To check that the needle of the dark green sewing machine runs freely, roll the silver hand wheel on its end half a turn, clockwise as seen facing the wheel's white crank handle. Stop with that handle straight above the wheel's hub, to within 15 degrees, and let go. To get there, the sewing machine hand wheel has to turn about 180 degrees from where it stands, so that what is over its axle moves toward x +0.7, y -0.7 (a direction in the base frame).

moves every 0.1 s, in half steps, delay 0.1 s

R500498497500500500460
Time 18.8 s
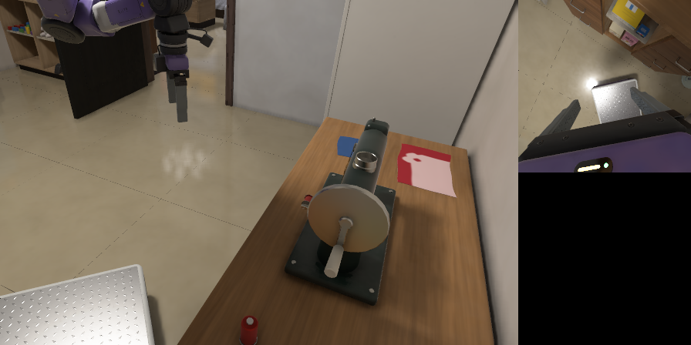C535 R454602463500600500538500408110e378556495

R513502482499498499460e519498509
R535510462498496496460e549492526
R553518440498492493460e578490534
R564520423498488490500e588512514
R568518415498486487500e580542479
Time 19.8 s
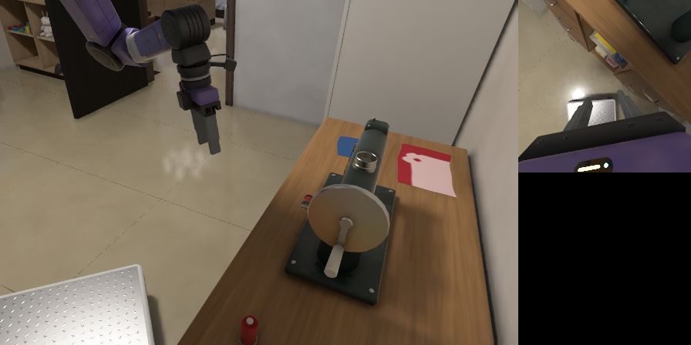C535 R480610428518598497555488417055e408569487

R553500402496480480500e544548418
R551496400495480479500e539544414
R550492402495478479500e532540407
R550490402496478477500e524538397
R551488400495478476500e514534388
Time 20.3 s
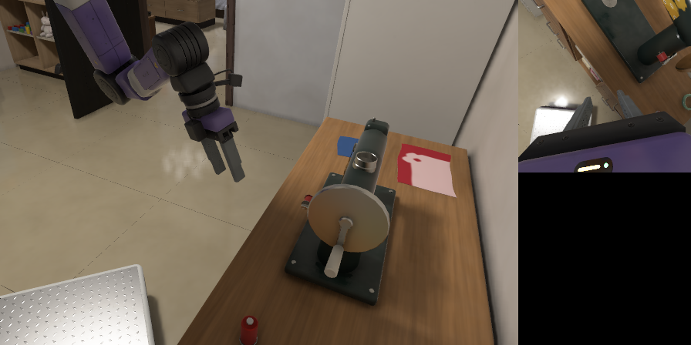C535 R494609401535594499567474431055e420582463

R551486400495478476500e498530376
R549484409495478476500e478522365
R546486418495478479500e456514353
R547488423496478480500e442502345
R551490419496478477500e447484348
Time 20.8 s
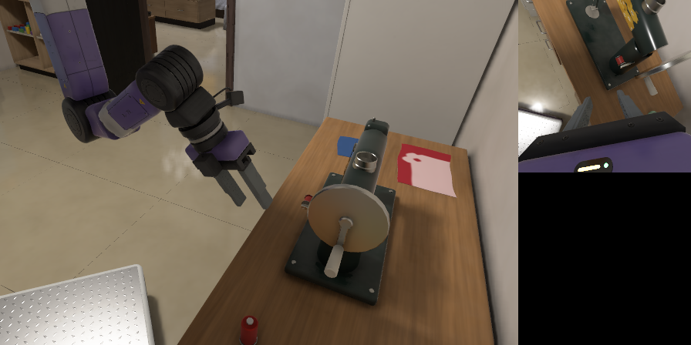C535 R506607378551586503573459446055e416590425

R565484418496476475500
R569486417496474475500
R571488424496474475500
R561490440496480477500
R547492459498486482500
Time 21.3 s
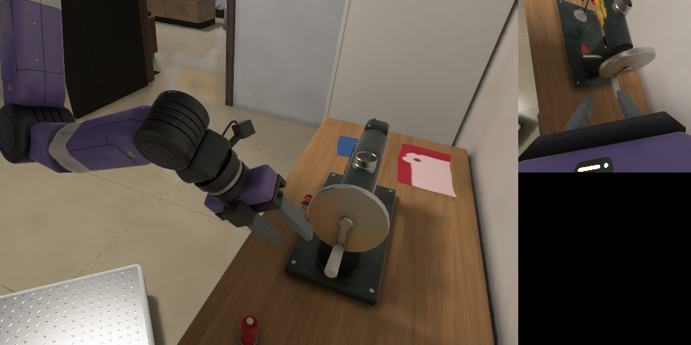C535 R524604353566574514574441467055e409581386

R526496481
R508498497498498496500
hold
hold
hold
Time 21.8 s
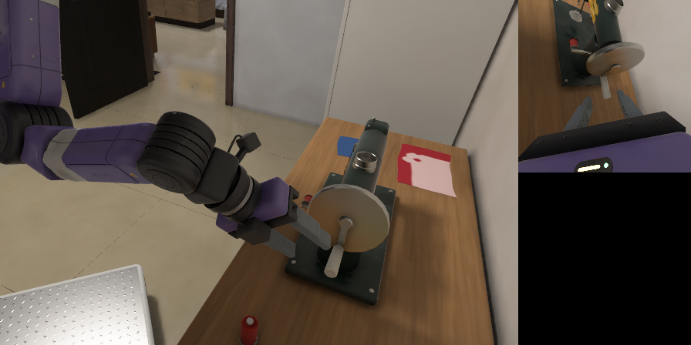C535 R529604349569570517571436471055e411577380

R501498501
R500496503
R499496504
hold
hold
R503502503
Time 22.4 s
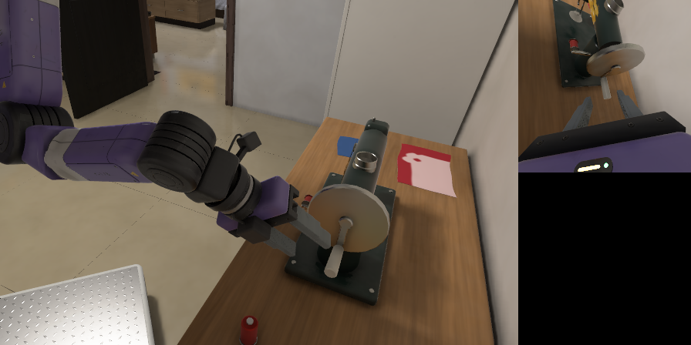C535 R529604349570570517571436471055e411578380

R524522503
R548546507501502499500
R560556509
R560558512
R551550512e531490490
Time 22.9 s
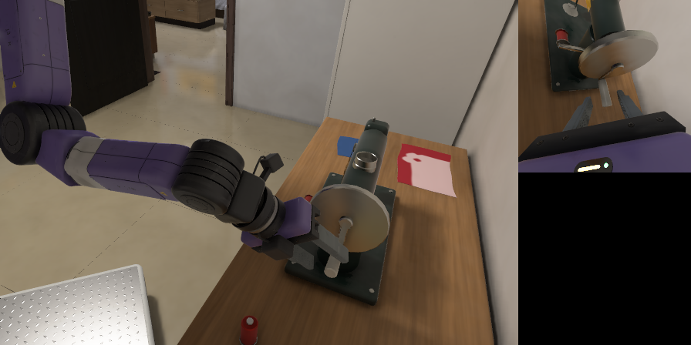C535 R540614351570569517571436470055e416577379

R539538508
R521518503
hold
R500498500
R499498501
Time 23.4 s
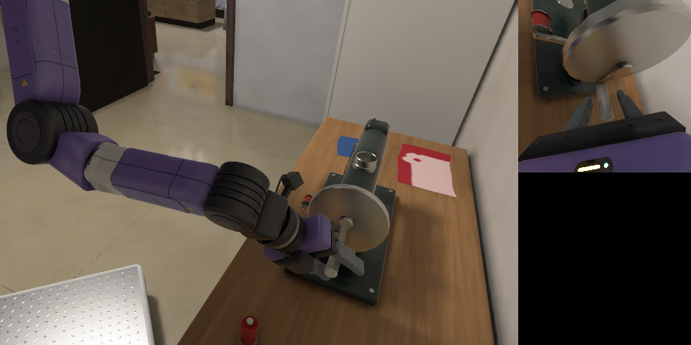C535 R547622352570569517571436470055e422575377

hold
hold
R499496499
hold
R499496499
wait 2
R500498500499500499465
hold
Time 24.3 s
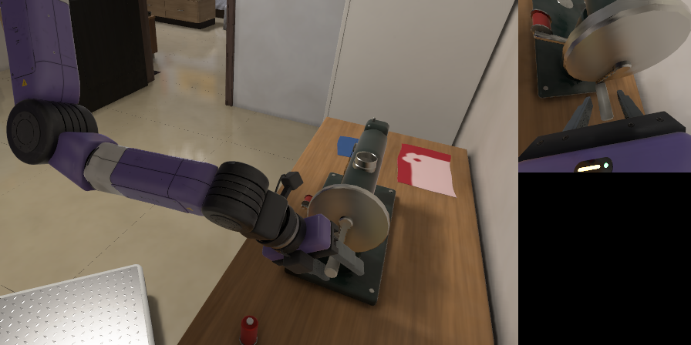C535 R547621352570569517571436470055e422575377

R499498501500500500500
hold
hold
R499498501500500500497
hold
R499498501500500500509
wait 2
R493496502
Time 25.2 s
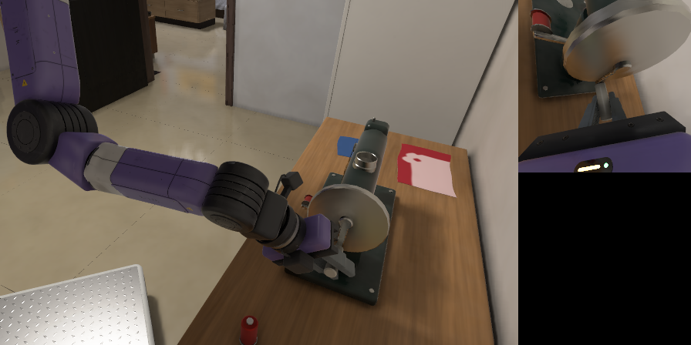C535 R547621352570569517571436470021e422575377

R483496506
R471490511
R461484516
R460476517
R462468517
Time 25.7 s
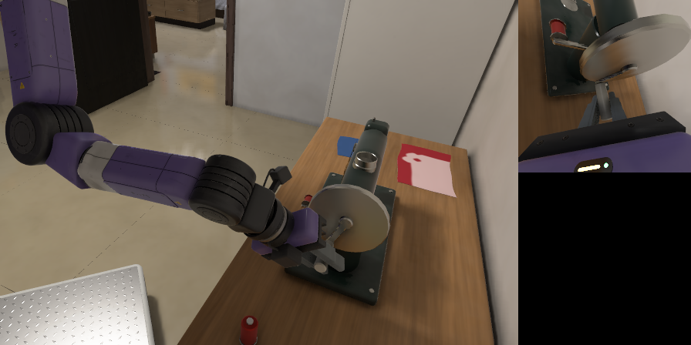C535 R541620354570569516570436470021e417578382

R468462514
R472458512
R481456509
R485454508
R493452505e495494485
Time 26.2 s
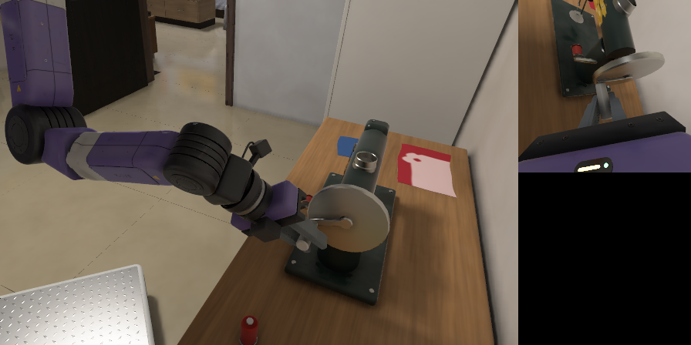C535 R533610358570569516571436470021e413581387

R500452500e499488475
R510452495e506484470
R520456494
R526460489
R533464487
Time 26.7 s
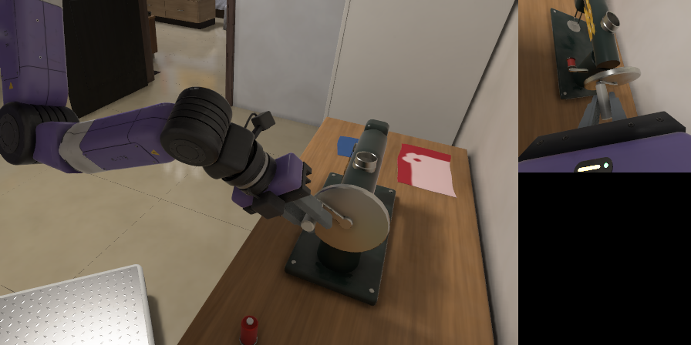C535 R534599358570570517571436470021e413578380

R538472486
R538476486
R535484486
R529490489
R521494492
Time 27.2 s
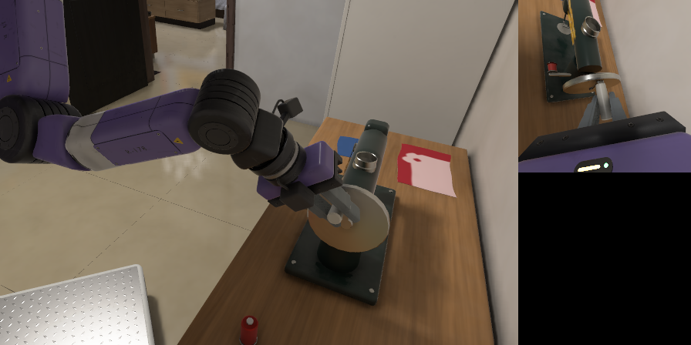C535 R543592354570570517571436470021e420571371

hold
hold
hold
R499496501500500500534
hold
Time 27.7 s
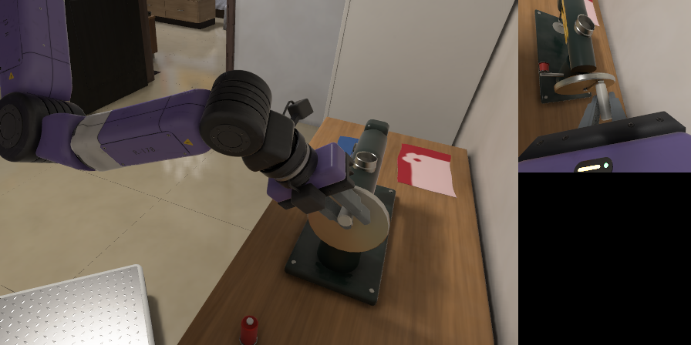C535 R546592353570569517571436470021e422570370

hold
hold
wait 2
R486486498
R464464491
R443442485
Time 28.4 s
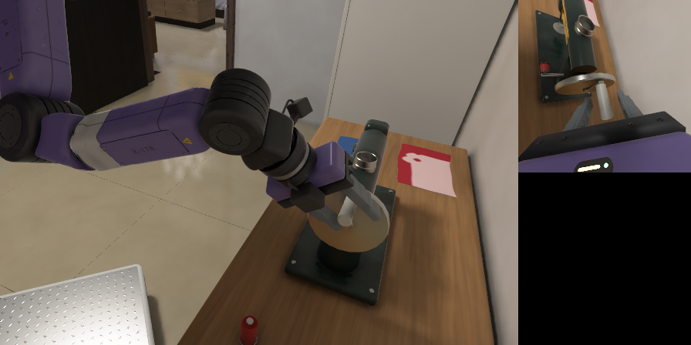C535 R545590352570569517571436470055e421570370

R429428483e460494485
R427428484e460490482
R434434486e467488483
R454452490
R479478497
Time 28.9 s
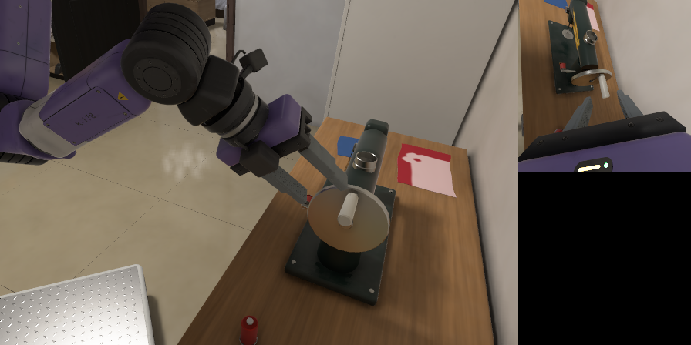C535 R528573348570569516570435470055e412568366

R496494502
hold
hold
hold
hold
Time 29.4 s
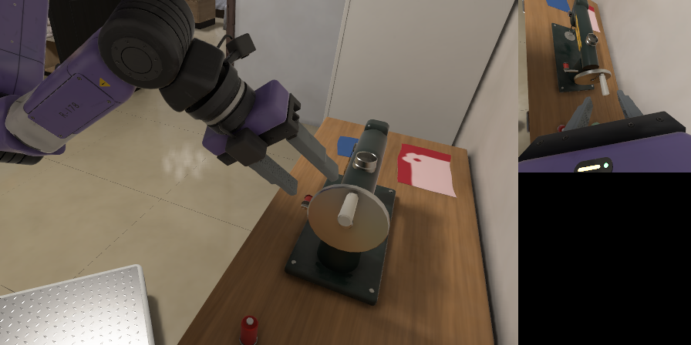C535 R525571347570569517571436470055e411568366

hold
hold
hold
hold
hold
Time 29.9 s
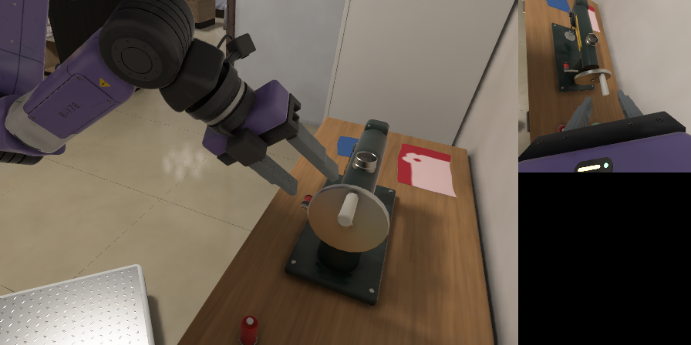C535 R525571347570569517571436470055e411568366

done
